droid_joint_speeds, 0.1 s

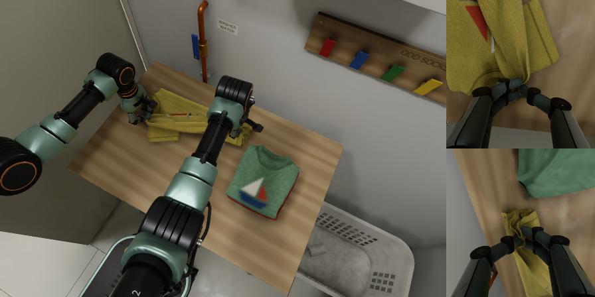R joints 40 -10 52 -10 -80 -166, 663 -147 886, 21 -1 -98, -97 13 -21, 0, tips 0 -6 142, 12 7 144, -12 8 144. L joints 28 -9 63 -6 -89 6, 574 154 833, 4 -4 -100, -100 -4 -3, 0, tips 0 6 142, 12 -6 144, -12 -8 144. Torso joints 807. Base. Camera 288 -278 1608, 36 17 -91, 47 -88 2

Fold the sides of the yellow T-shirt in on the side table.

[-0.01, 0.00, -0.10, -0.02, 0.24, 0.02, 1.00, 0.000, 0.000, 0.000, 0.000, 0.000, 0.000, 0.000, 0.000, 0.000, 0.00, 0.00, 0.00, 0.00, 0.00, 0.00, 1.00, 0.000, 0.000, 0.000, 0.000, 0.000, 0.000, 0.000, 0.000, 0.000, 0.000, 0.000, 0.000, 0.00]
